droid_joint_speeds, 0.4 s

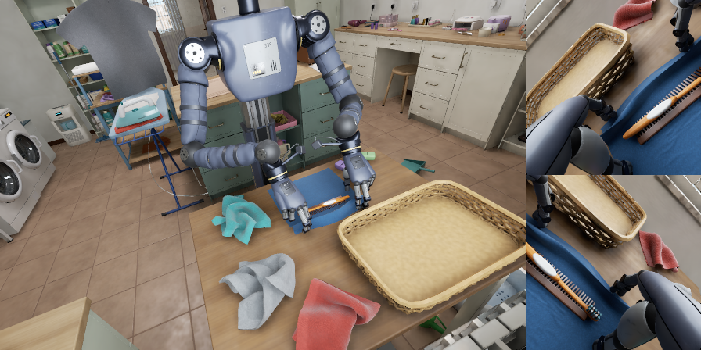R joints 23 22 -42 101 12 -74 36, 529 -102 16, -3 0 -100, 99 14 -3, 76, tips 15 3 126, 23 93 127, 6 96 125, -10 40 60, -21 39 55. L joints 21 19 -39 101 9 -76 34, 527 100 16, -2 1 -100, -99 14 2, 72, tips 15 -8 126, 24 -94 126, 7 -95 126, -10 -40 60, -21 -40 55. Torso joints 798. Base. Camera 1017 -300 584, -78 19 -59, 34 93 -15

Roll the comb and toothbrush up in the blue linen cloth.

[0.04, -0.03, 0.00, -0.07, 0.01, 0.03, -0.02, 0.27, 0.000, 0.010, -0.002, 0.000, -0.008, -0.001, 0.000, -0.008, -0.001, 0.000, 0.001, -0.003, -0.002, 0.001, -0.007, 0.05, -0.02, 0.00, -0.08, 0.02, 0.03, -0.02, 0.33, 0.000, -0.008, -0.003, 0.000, 0.009, 0.000, 0.000, 0.008, 0.000, 0.000, -0.002, -0.005, -0.001, -0.003, -0.007, 0.000, 0.000, 0.000, 0.000]
